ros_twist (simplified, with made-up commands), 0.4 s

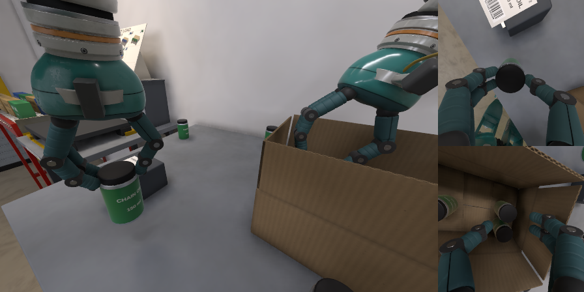R 423 -176 953, 4 35 -94, 33 88 34, 58, tips 0 -38 145, 12 37 146, -12 37 147. L 384 147 944, 14 17 -98, 46 -88 -9, 40, tips 0 29 145, 12 -28 146, -12 -28 146. Base. Head 0 26. Camera 200 0 1073, 90 0 -44, 0 -100 0

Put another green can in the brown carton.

right_twist: {linear: {x: -0.005, y: -0.026, z: 0.191}, angular: {x: 0.09, y: -0.04, z: -0.28}}
right_gripper: {position: 0.058}
right_thumb: {thumb_x: 0.000, thumb_y: 0.000, thumb_z: 0.000}
right_index: {index_x: 0.000, index_y: 0.000, index_z: 0.000}
right_middle: {middle_x: 0.000, middle_y: 0.000, middle_z: 0.000}
left_twist: {linear: {x: -0.012, y: -0.129, z: 0.133}, angular: {x: 0.16, y: 0.10, z: -0.40}}
left_gripper: {position: 0.025}
left_thumb: {thumb_x: 0.000, thumb_y: 0.003, thumb_z: 0.001}
left_index: {index_x: 0.000, index_y: -0.003, index_z: 0.001}
left_middle: {middle_x: 0.000, middle_y: -0.001, middle_z: 0.002}
cmd_vel: {linear: {x: 0.000, y: 0.000}, angular: {z: 0.000}}
head: {pan: 0.00, tilt: 0.00}
